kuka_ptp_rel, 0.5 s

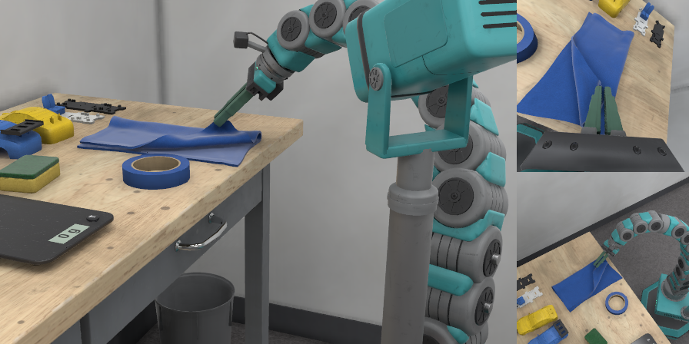R joints -27 0 12 16 -3 25 127, 553 172 952, 47 52 -72, 87 -42 27, 5. Torso joints 214. Camera -732 643 1325, 87 -37 -33, -39 -92 0

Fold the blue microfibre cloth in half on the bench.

PTP_REL {A1 0.08, A2 -0.15, A3 -0.12, A4 0.18, A5 -0.11, A6 -0.20, A7 -0.07}
GRIP(6.7)
